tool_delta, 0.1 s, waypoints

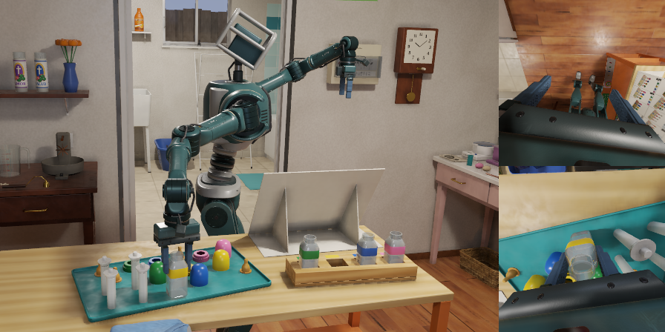R -169 602 1265, 0 100 0, -89 0 -45, 49. L 416 241 2239, 0 100 0, 6 0 -100, 110. Base. Camera 689, 1 25 97, 100 -3 0

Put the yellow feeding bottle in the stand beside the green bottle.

R501494475500500500491 L500500500 B500500500
